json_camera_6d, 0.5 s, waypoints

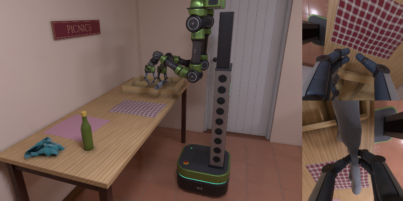R 101 -169 2091, 3 94 34, 91 11 -41, 0, tips 0 -3 144, 12 9 146, -12 10 147. L -6 -156 1939, 3 94 35, -99 -2 15, 13, tips 0 16 145, 12 -15 146, -12 -14 146. Base. Camera 726, -3 -94 -34
{"right": {"position": [0.101, -0.169, 2.091], "rotation": [0.423, -0.319, 0.848, 0.906, 0.115, -0.408], "gripper": 0.000, "thumb": [0.000, -0.003, 0.144], "index": [0.012, 0.009, 0.146], "middle": [-0.012, 0.010, 0.147]}, "left": {"position": [-0.006, -0.156, 1.939], "rotation": [-0.143, 0.347, -0.927, -0.989, -0.020, 0.146], "gripper": 0.013, "thumb": [0.000, 0.016, 0.145], "index": [0.012, -0.015, 0.146], "middle": [-0.012, -0.014, 0.146]}, "base": [0.000, 0.000, 0.000]}

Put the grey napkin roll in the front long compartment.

{"right": {"position": [0.101, -0.169, 2.091], "rotation": [0.423, -0.319, 0.848, 0.906, 0.115, -0.408], "gripper": 0.000, "thumb": [0.000, 0.009, 0.138], "index": [0.012, -0.002, 0.142], "middle": [-0.012, -0.002, 0.142]}, "left": {"position": [-0.005, -0.156, 1.938], "rotation": [-0.143, 0.347, -0.927, -0.989, -0.020, 0.146], "gripper": 0.014, "thumb": [0.000, 0.017, 0.145], "index": [0.012, -0.015, 0.146], "middle": [-0.012, -0.014, 0.146]}, "base": [0.000, -0.039, 0.002]}
